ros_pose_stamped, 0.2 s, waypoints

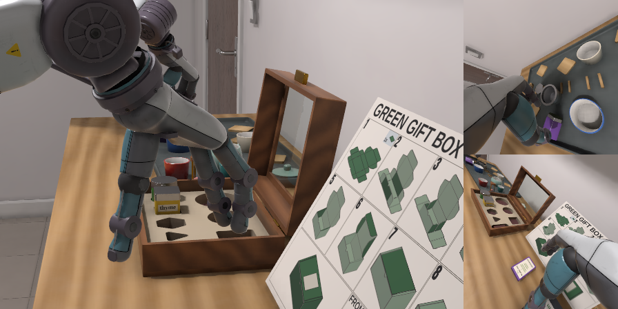R 647 -564 165, 0 0 -100, 85 53 0, 119, tips 21 -14 152, 30 130 154, 6 130 155. L 728 463 94, -27 20 -94, -78 -62 9, 38, tips 21 -18 153, 21 -98 154, 9 -54 93. Base. Camera 582 -1235 423, 17 95 -26, 98 -17 1
right_pose: {position: {x: 0.6472, y: -0.5644, z: 0.1648}, orientation: {x: -0.485, y: -0.874, z: 0.002, w: 0.001}}
right_gripper: {position: 0.1190}
right_thumb: {thumb_x: 0.0213, thumb_y: -0.0135, thumb_z: 0.1519}
right_index: {index_x: 0.0299, index_y: 0.1296, index_z: 0.1536}
right_middle: {middle_x: 0.0058, middle_y: 0.1303, middle_z: 0.1545}
left_pose: {position: {x: 0.7276, y: 0.4626, z: 0.0937}, orientation: {x: -0.883, y: 0.436, z: 0.170, w: 0.031}}
left_gripper: {position: 0.0378}
left_thumb: {thumb_x: 0.0209, thumb_y: -0.0180, thumb_z: 0.1533}
left_index: {index_x: 0.0211, index_y: -0.0981, index_z: 0.1544}
left_middle: {middle_x: 0.0088, middle_y: -0.0543, middle_z: 0.0932}
base: {forward: 0.0000, left: 0.0000, turn_left: 0.000}

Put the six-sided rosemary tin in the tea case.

right_pose: {position: {x: 0.6472, y: -0.5646, z: 0.1645}, orientation: {x: -0.485, y: -0.874, z: 0.002, w: 0.001}}
right_thumb: {thumb_x: 0.0213, thumb_y: -0.0134, thumb_z: 0.1520}
right_index: {index_x: 0.0300, index_y: 0.1295, index_z: 0.1536}
right_middle: {middle_x: 0.0057, middle_y: 0.1302, middle_z: 0.1545}
left_pose: {position: {x: 0.7304, y: 0.4605, z: 0.0921}, orientation: {x: -0.904, y: 0.377, z: 0.196, w: 0.037}}
left_gripper: {position: 0.0385}
left_thumb: {thumb_x: 0.0209, thumb_y: -0.0172, thumb_z: 0.1533}
left_index: {index_x: 0.0211, index_y: -0.0976, index_z: 0.1545}
